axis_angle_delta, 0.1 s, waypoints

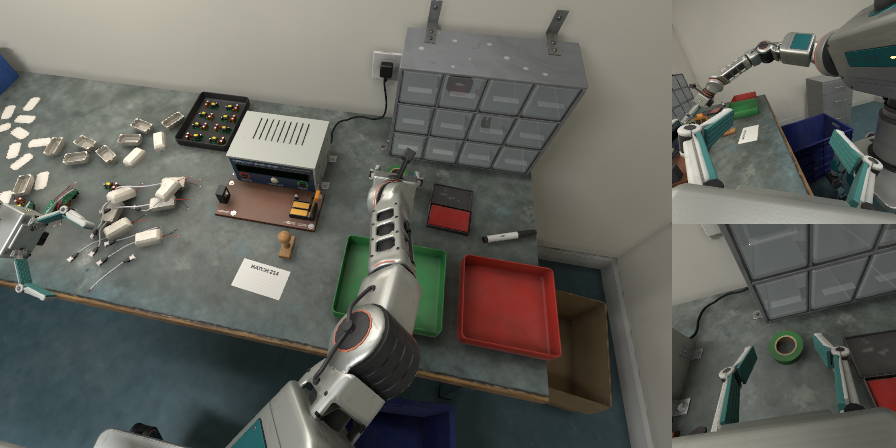R 974 -476 50, 79 -2 -61, -3 -100 0, 92. L 526 136 182, -24 -97 -7, -90 25 -35, 144. Camera 349 -462 819, 49 13 -86, 21 -98 -3

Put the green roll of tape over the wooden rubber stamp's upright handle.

right position: 1.8 -0.2 -2.7; rotation: 0.22 -0.93 0.31 0.7
left position: 0.0 0.0 0.0; rotation: -0.05 -0.23 -0.97 0.1
